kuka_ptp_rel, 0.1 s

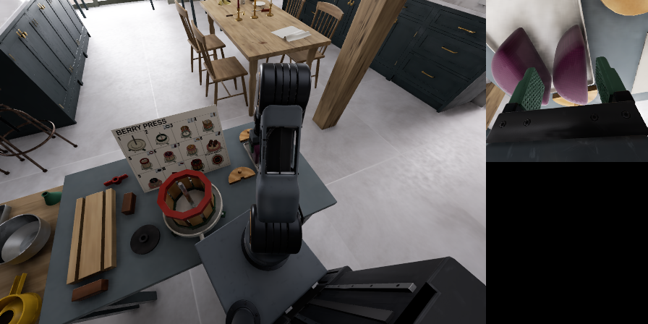R joints 34 34 111 0 35 -17, 414 -240 863, 0 0 -100, 29 96 0, 72. Torso joints 505. Base. Camera 0 127 1522, 48 -31 -82, -55 -84 0

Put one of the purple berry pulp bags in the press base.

PTP_REL {A1 -0.06, A2 0.35, A3 -0.12, A4 -0.43, A5 -0.19, A6 0.68}
